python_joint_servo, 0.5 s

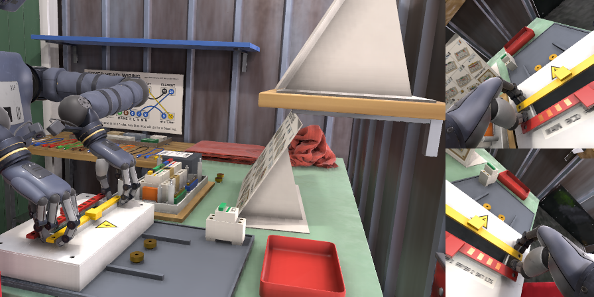R joints 90 91 -98 132 51 -60 60, 441 -366 899, 4 -1 -100, 99 -13 4, 20, tips 15 29 124, 24 64 125, 7 64 125, -10 43 56, -22 42 51. L joints 89 -2 -96 99 49 -88 96, 470 -141 897, 4 0 -100, -99 13 -4, 20, tips 14 -30 124, 24 -64 125, 6 -64 126, -10 -43 56, -22 -42 51. Torso joints 627. Base. Camera 774 -968 1192, -8 98 -19, 99 9 5
right.servo_j([1.569, 1.590, -1.716, 2.310, 0.883, -1.050, 1.043])
right.gripper.move(0.020)
right.move_thumb(0.015, 0.029, 0.124)
right.move_index(0.024, 0.064, 0.125)
right.move_middle(0.007, 0.064, 0.125)
right.move_ring(-0.010, 0.043, 0.056)
right.move_little(-0.022, 0.042, 0.051)
left.servo_j([1.554, -0.030, -1.677, 1.730, 0.851, -1.529, 1.680])
left.gripper.move(0.020)
left.move_thumb(0.014, -0.030, 0.124)
left.move_index(0.024, -0.064, 0.125)
left.move_middle(0.006, -0.064, 0.126)
left.move_ring(-0.010, -0.043, 0.056)
left.move_little(-0.022, -0.042, 0.051)
torso.move(0.627)
base.move(0.000, 0.000, 0.000)

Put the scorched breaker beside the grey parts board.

right.gripper.move(0.026)
right.move_thumb(0.015, 0.027, 0.124)
right.move_index(0.024, 0.067, 0.125)
right.move_middle(0.007, 0.067, 0.125)
right.move_ring(-0.010, 0.041, 0.065)
right.move_little(-0.022, 0.040, 0.058)
left.gripper.move(0.026)
left.move_thumb(0.015, -0.026, 0.124)
left.move_index(0.024, -0.067, 0.125)
left.move_middle(0.006, -0.066, 0.126)
left.move_ring(-0.010, -0.041, 0.064)
left.move_little(-0.021, -0.040, 0.059)
